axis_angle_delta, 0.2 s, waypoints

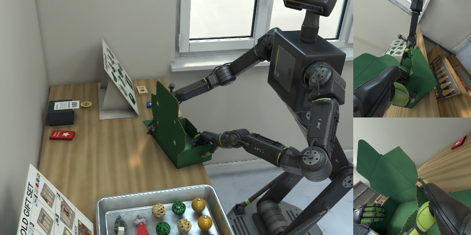R 528 -132 862, -30 94 -14, 95 30 0, 96, tips 14 -36 107, 27 143 97, 4 127 121, -18 145 97, -39 124 85. L 438 83 854, 47 -16 -87, -23 93 -29, 15, tips 13 -34 124, 21 -63 125, 5 -65 126, -13 -75 122, -32 -63 109. Base. Camera 806 1357 1791, -17 -85 -51, -98 19 2

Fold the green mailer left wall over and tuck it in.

right position: 0.0 0.2 0.0; rotation: 0.08 0.44 0.89 0.3; thumb: 0.1 0.1 0.1; index: 0.0 0.0 0.0; middle: 0.1 -0.4 0.2; ring: 0.0 0.0 0.0; little: 0.0 0.1 -0.1
left position: -0.1 0.3 -1.4; rotation: 0.22 0.97 0.09 3.1; gripper: 1.4; thumb: 0.0 0.0 0.0; index: 0.0 0.0 0.0; middle: -0.1 0.2 0.1; ring: 0.0 0.0 0.0; little: 0.4 -0.1 0.1
base: 0.0 0.0 0.0
